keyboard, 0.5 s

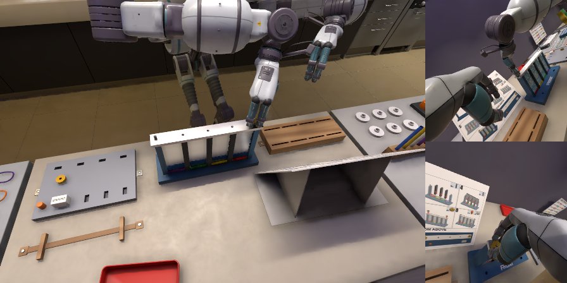R 154 471 482, -1 100 -3, -40 -3 -92, 22, tips 26 38 153, 30 79 154, 6 82 155. L 349 426 651, -17 89 -42, 34 45 83, 31, tips 21 -32 153, 30 -83 155, 6 -84 155. Camera 669, 2 78 63, 100 -2 0

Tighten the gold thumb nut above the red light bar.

R> z22 thumb -3 -14 0 index 0 14 0 middle 0 7 0
